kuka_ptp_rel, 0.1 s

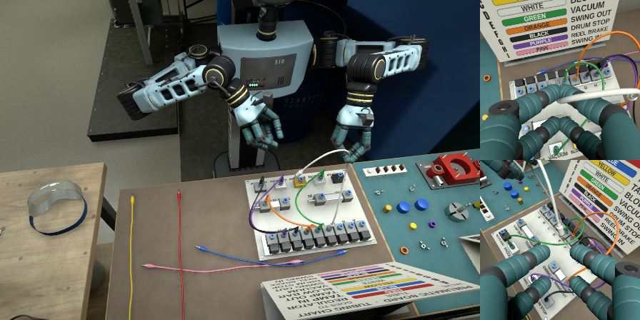R joints 92 51 -56 118 92 -76 107, 474 -74 1199, 48 56 -68, 78 -62 4, 18, tips 19 -17 131, 19 17 131, -19 17 131, -19 -17 131. L joints 120 42 -90 102 -90 81 -43, 544 118 1187, 56 -14 -82, -25 -97 0, 0, tips 19 5 131, 19 -6 131, -19 -6 130, -19 6 130. Torso joints 680. Base. Camera 929 -250 1786, -56 11 -82, 16 99 3

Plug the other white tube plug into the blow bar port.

R: PTP_REL {A1 1.42, A2 -3.21, A3 -0.95, A4 -4.68, A5 1.17, A6 -3.16, A7 -4.57}
R: GRIP(18.1)
